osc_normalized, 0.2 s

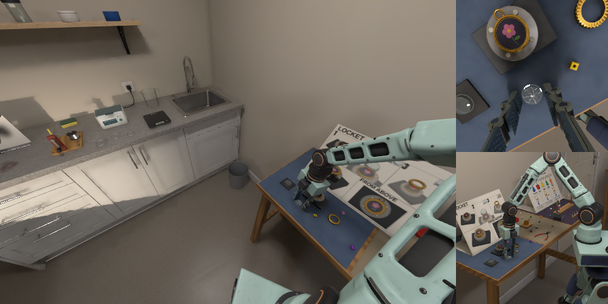R 460 -15 24, 0 0 -100, -78 -62 0, 38. Base. Camera -2 165 665, 69 27 -67, 36 -93 0

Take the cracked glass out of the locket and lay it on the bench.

[0.000, 0.000, 0.000, 0.000, 0.000, 0.000, 0.37, 0.000, 0.000, 0.000]
